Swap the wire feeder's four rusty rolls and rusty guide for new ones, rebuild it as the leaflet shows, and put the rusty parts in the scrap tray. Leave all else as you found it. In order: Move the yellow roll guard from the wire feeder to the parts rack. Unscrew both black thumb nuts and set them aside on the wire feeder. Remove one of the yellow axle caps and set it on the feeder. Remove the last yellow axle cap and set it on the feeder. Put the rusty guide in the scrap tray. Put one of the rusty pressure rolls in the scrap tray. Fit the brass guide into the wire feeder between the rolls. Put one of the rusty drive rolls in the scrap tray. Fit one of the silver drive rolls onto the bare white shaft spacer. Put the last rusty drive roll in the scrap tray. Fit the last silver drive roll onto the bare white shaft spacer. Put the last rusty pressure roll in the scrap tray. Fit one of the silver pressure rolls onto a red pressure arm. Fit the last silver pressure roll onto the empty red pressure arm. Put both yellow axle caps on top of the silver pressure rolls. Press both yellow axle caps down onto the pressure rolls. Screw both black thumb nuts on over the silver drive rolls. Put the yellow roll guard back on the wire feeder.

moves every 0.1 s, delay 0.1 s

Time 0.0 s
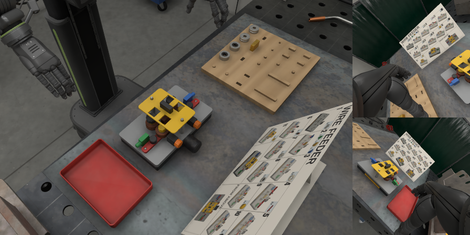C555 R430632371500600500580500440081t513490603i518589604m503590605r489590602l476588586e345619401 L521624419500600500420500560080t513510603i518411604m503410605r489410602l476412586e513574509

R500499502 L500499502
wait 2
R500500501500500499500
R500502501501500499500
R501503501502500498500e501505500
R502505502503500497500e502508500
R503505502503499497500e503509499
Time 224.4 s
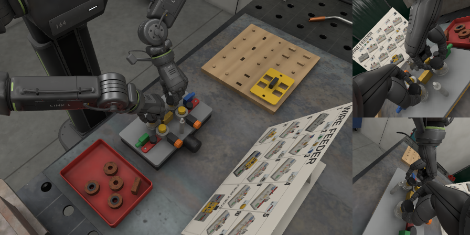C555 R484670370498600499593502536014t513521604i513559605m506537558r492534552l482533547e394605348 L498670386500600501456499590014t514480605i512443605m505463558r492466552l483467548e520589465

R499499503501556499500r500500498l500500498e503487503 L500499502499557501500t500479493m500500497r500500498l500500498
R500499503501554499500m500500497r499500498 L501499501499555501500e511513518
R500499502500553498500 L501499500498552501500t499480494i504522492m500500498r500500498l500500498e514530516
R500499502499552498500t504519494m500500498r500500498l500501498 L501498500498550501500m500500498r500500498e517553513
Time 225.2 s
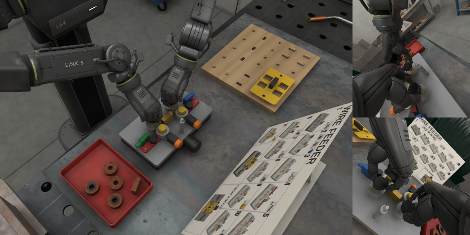C555 R484670370500600501563501422014t511521604i514558605m506537554r492534548l482535543e407600353 L498671385502600502572498570014t514479605i513442605m505462553r492466548l482466544e528612471

R501498501498528501500t503509498i500491498e532470525 L500498501499529503500t499490498i501510498
R500498501499504501500t499500500i501500500m500499501r500499501l500499500 L500498501499504501500t500501500i500501500m500501501r500501501l500501501
R500499501499477500500t499499500i501501500e489487499 L500499501500477500500t500502500i500499500
R499499501500454500500i501502500 L500499501500453499500t500502500
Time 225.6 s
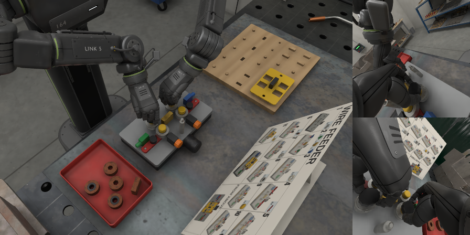C555 R485670370500600500550500413017t510518604i514559605m506537554r492534548l482534543e413592358 L499670386500600501582499557016t514480605i513439606m505463553r492466549l482467545e527615469

R498500501500441500500t500499500i500503500e460497483 L500499501500440500500t500503500i500500499
R498499500500437500500t500498499i500504500 L499498501499437501500t500504500i500499500
R498499500500439500500t499497499e467502487 L498498501499440501500t500505500i500497500m500500504r500500503l500500501e495461504
R498499500500444500500t500497500m500500501l500500501 L497498502498446501500i500496500m500500505
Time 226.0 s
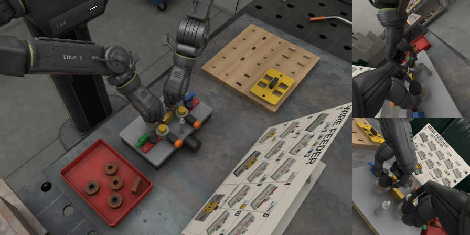C555 R484671370499600500593501462021t511516604i514563605m506536554r492534548l481534543e401591353 L499671386501600502529498596021t514484605i513437606m505463554r492467549l482467545e527602474

R499499500501448500500t501498500m500500504r500500502 L497498501498449501500t499502500i500499500m500501506r500501503l500499503
R501498500500451499500i499501500m500500505r500501504l501499504e488517491 L498498500498450500500m500500505r500500502l500500503
R502498500501449498500t502500500m500500505r500500504l501499503e485548483 L500498499498448500500t499500500
R501498500501447498500t501500501m499500504e487569481 L500499499499446499500r499499503l500501502
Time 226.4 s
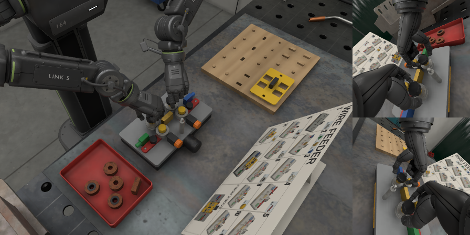C555 R485670370498600498598502518023t512514604i513564605m506536559r492534552l482533546e396595350 L499670386499600501473499596023t513486605i513436606m505464561r492467553l482467548e526600471

R498499499502442499500t501504501i500496500m499500503r500500504l500500504 L499499499500442499500t500495500i500505500m500500501e484499461
R498499500502436499500 L498499500500436499500i500506500e472482450
R498499501502435499500t500505500i499495500 L498499501500436499500t500495500i500506500r500500501e461469445
R499498503502445499500t500505500i499500500l500500501 L499499502500445499500t500501500i500507500l501500501e458466450
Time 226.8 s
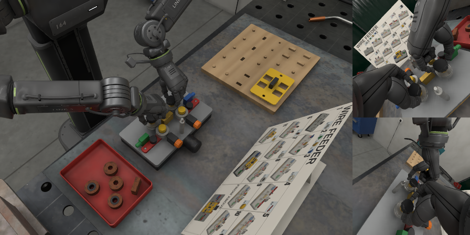C555 R484670369499600498565502576018t513518605i513561605m505536562r492534556l482533550e399614348 L498671385498600499419499558018t512483605i513441606m506464562r491466555l482468549e519596458

R499498503502460499500t500505500 L500498502500460498500t500498499i500504499e464472463
R499499503501478500500t500505500 L500498502501477499500t501489498i501510497m500500499r500500499l500499499
R500499502500490500500t500503499i501495499 Lt502481495i502517494m500500497r500500497l500500498
Rt501511497i502487498m500500499r500500498l500500498 Lt503478494i503520493l501500498
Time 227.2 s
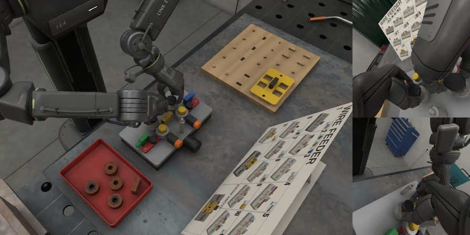C555 R484670370500600500535500594015t513521605i512562605m505536562r492534556l482533550e405617350 L499671385500600499404500527015t512481604i513443605m506464561r492466554l482467549e510589449

Rt501518494i502480495m501500497 Li503520493m500500497l501500498
R500499502500500500500t501521493i502479494r500500497l501500498 Li503521492m500500497r500500498l501499498
Rt501522493m500500497l501501498 Lr500500498
Rm500500497r500500498 Lt502479494m500500497r500500498l500500498
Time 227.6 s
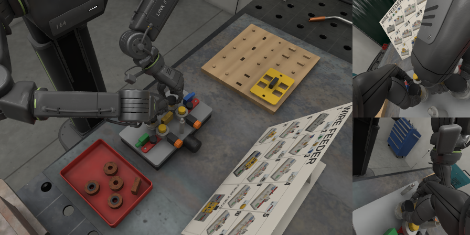C555 R484670370500600500535500594013t513522604i512559605m506536559r492534553l482533548e406617350 L499671386500600500404500526014t512481604i514444605m506464557r492466552l483467547e510589449

Rr500500498l500500498
Rm500500497r500500498l500500498 L500497502m500500497r500500498l500500498
hold
Rm500500498r499500498l500500498
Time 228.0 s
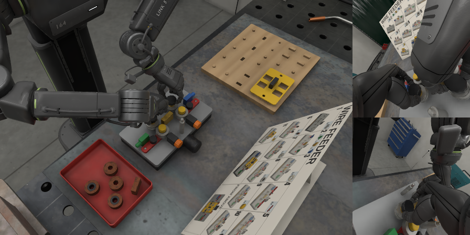C555 R484670370500600500535500594013t513522605i512559605m505536555r492534550l482534545e406617350 L499670386500600500404500527015t512481604i514444605m506464554r492466549l482467544e510589449

Lt503479494i502520493m500499499r500499498l500499499
Rm500501499r500500498l500500498
hold
Rt501523492i504478493m500501499r500501498l500501499 Lt503477493i502522492r500499499l500499499
R500499502500507500500t501525491i504476492m500501499 L500498502499507500500t503475492i503524491
R500499502500517500500 L500498502499517500500e506496510
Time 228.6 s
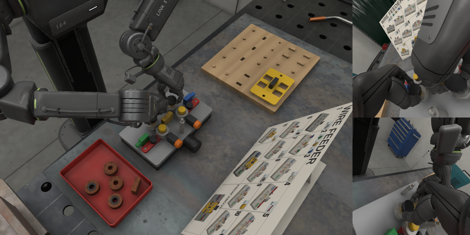C555 R484670370500600500535500594014t513522604i513559605m506537553r492535548l482534543e405617350 L499670386500600500404500527015t513481604i513444605m506463553r492465547l482465543e510589449

R500499501499535500500t502526490r500501499l500501500 L500498501499535500500t503474492i501524490r499499499
R500500501499553500500 L499498500500553500500t509474491i492522489e520495534
R500500500499562500500 L499497500500562500500t512475491i491523489
R500499501500564499500e478459498 L500498502500564500500t513474491i496524489e528509546
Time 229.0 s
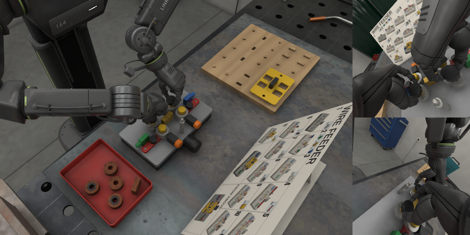C555 R484670370499600499569502572014t514522604i512558605m505538553r492536547l482535543e397612348 L499670385500600500422500562014t509480604i518445606m506463553r491464547l482465543e515587458

R500499501501561499500 L501498503499561500500t509474491i501524490e527516543
R499500502501558499500t500525491i504476491e497467504 L500499502499559501500t504475491e522517536
R499500502501556499500e502490502 L498499502500558501500t500476492
R499499501500554499500 L498498501499555501500e510512517
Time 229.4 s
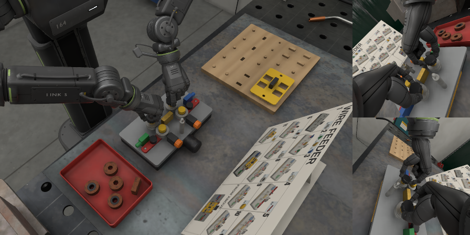C555 R484670370498600500599502513014t513521604i512558605m505538553r492536547l482535543e394601348 L499671386500600501478499598014t517479604i519442606m506463553r491464547l482465543e523591470

R500499500499552498500 L498498500499552501500i497527488e514530515
R500499500499550498500t503526491 L498498500498549501500e519556515
R501499500499554499500 L499498501499553501500t505477492i498528488
R500499501499561500500e544491517 L500498502499561501500i500526489
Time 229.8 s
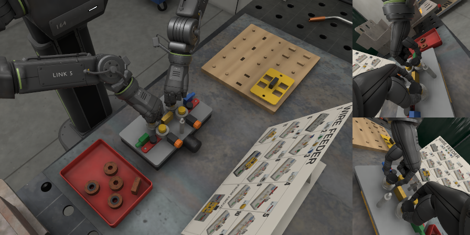C555 R484670370500600501590501456014t512521604i512558605m505538553r492536547l482535543e399603349 L499670385501600501535498594014t516479604i516442606m506463553r491464547l482465543e527603474

R500499501499561500500e552479526 L500498502499561502500
R500499501498551500500e548469530 L499498503499552503500t498478492i504525491
Rt501514497i502488497e533469526 L499498503t498489497i502513497
R499499500499506501500t501500500i500501500e513476515 L499498503500507501500t499501500i500501500
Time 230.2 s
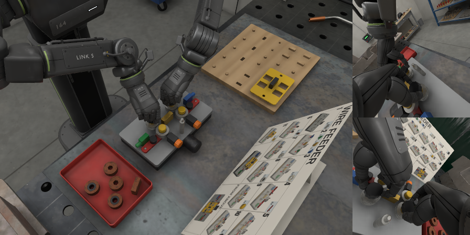C555 R484670370500600501548501412014t511521604i512558605m505538553r492536547l482535543e413595357 L499671385500600500583499555012t520477604i512441606m506463553r491464547l482465543e527615468

R499499500499480501500t501499500 L499498502500480500500t500502500i500500499
R499499500500455501500t502499500i500502500 L499498502501455499500t500503500i500500499
R499499500500441500500t501499500i500502500e461499482 L499499501500440500500t500503500i500501499
R499499500500437499500t500498500i500502500 L498499501499437500500t500504500i500501500
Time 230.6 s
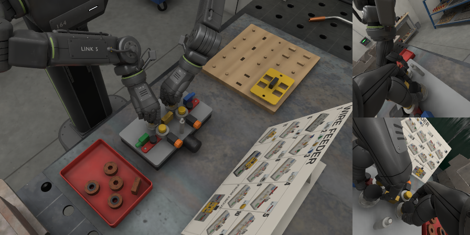C555 R485670370499600500566501425018t512518605i512560605m505538553r492536547l482535543e407591355 L499670386501600501569498573017t520479604i512437605m506463553r491464547l482465543e528610473

R498499500500439499500t499495499i500505500m500499503r500500502l500498502e466502487 L497499502499440501500t497506500i500498500m500501503r500501503l500501503e495459505
R498500500500444499500i500503500m500500505r500499503l500499502 L497498502498445502500t495505500i501497500m500500505
R498499500501448499500t500498500m500500505r500499506l501498505 L497498501498449501500t494503500i501497500m500500505r500501506l501502505
R501498500501452499500m500500505r500499505l500500503e489511493 L498498500498452500500i501500500m500500505r500500504l500500503
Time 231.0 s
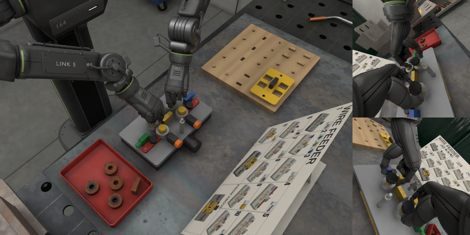C555 R484671370498600500598502483024t512514604i512564605m505537556r492535549l481534545e398591352 L499670386500600502509499600023t516485604i512435605m506463557r491465549l481466545e527600474

R502497500500451498500m500499504l500500502e487540485 L499498500499451500500m500500504r500500502l500500502
R502498500500448498500m500499504r500500502l500500501e487565481 L499499500499448500500m500500504r500500502l500500501
R499499499501444499500t501504500i501497500r500499502l501499503 L499500499500443499500t499497500i500503500r500501503l501501502
R498500499502437500500t500505500i500495500 L498500499500437499500t499496500i500505500l501501502e475488451
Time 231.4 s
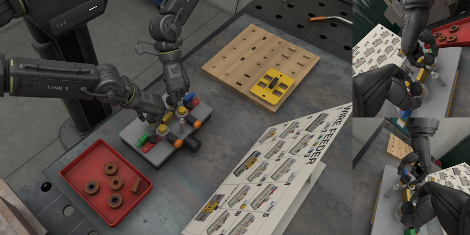C555 R485671370499600498593502537023t512514605i512564605m505536562r492534554l482533548e395605348 L499670386498600500455499589023t513485604i513436605m506463562r491466553l481467548e525600467

R498499501503434499500t500505500i500495500 L498499501500435499500e462471444
R499499503503442499500t500505500i500496500 L499498502500443499500t500497500i500505500e457463448
R499498503502459499500t500505500i501500500 L500498502500459498500t500502500i500505500e462467461
R499498502501485499500t500505500 L500498502501484498500i500505500
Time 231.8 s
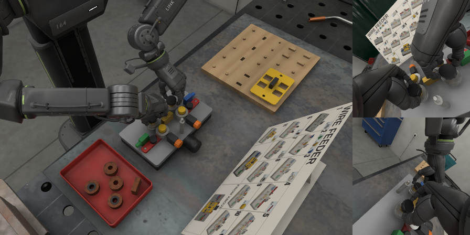C555 R484671370500600500549500587016t513520605i512561605m506536562r492533555l482533550e403616349 L499670386498600499409499542018t512483604i513441605m506463562r491466555l482467550e513591452

R500499502500510500500t500506499i501493499 L500499502501509499500i500505500
R500500501499537500500t501515495i502483496m500500498r500501498l500500498 L500499502501536500500t501493500i501506499
R500500502499555500500t502524491i503475492m500500497r500500497e468479491 L500499502500555500500t501483497i502515495m500500497r500500498l500499498
R500499501499562500500t503525491i503476492 L499499502500562500500t502475493i504523490l501500498
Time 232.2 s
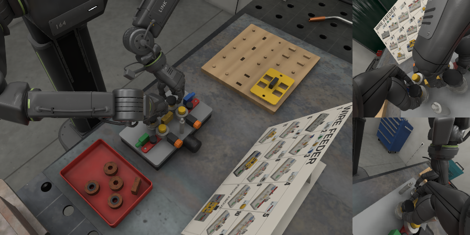C555 R484671370499600499560501580014t512521604i513559605m506536561r492534554l482533549e398614348 L499670385500600500414500552017t513483604i513444606m506463562r491466555l482467550e515588456

R500499501500561499500t503525491i503475491m500500497r500500498l501500498 L499499502500562500500t501475492i504524490r500500497l501500498e525509542
R500499502500558499500m500500497r500500498 L499500502500559500500t501475492i505526489m500500497l501500498e523516539
R499499502501556499500i504476492r500500498l501500498e499472505 L500500503500558501500t501476493r500500498e520519535
R499499502501555499500t501525491m500500497r500500498l500500498e504489503 L500500503500556501500t501477493i504526490m500500497r500500498l500500498
